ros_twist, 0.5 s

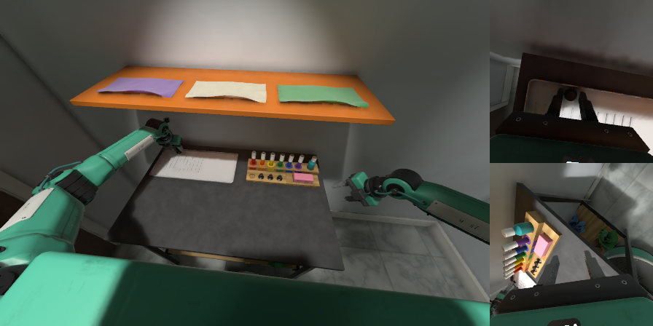R 514 -341 95, 35 35 -87, -62 -61 -50, 50. L 753 448 33, 34 -1 -94, -1 -100 1, 31. Base. Head 6 49. Camera 133 8 669, 65 7 -75, 10 -100 0

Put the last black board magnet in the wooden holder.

right_twist: {linear: {x: 0.000, y: 0.000, z: 0.000}, angular: {x: 0.00, y: 0.00, z: 0.00}}
right_gripper: {position: 0.050}
left_twist: {linear: {x: 0.000, y: 0.000, z: -0.004}, angular: {x: 0.00, y: -0.01, z: 0.00}}
left_gripper: {position: 0.027}
cmd_vel: {linear: {x: 0.000, y: 0.000}, angular: {z: 0.000}}
head: {pan: 0.00, tilt: 0.00}
